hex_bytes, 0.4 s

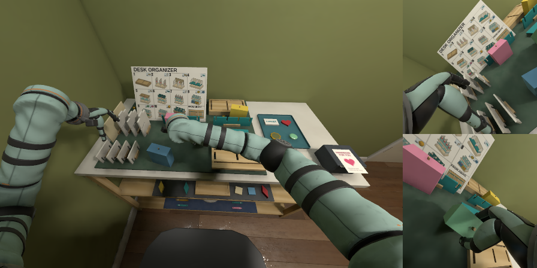R -24 472 372, 0 100 0, 54 0 84, 12, tips 13 27 103, 18 52 103, 4 51 104. L -341 365 347, 0 100 0, -4 0 -100, 81, tips 13 10 103, 18 -89 104, 3 -89 105. Base. Camera 1383, 0 75 66, 100 0 0

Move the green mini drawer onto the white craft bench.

80F7ED7E1800800800D7D7F07B181B80484481880080E80E800800800800800800000800800800800800800800800800800800800
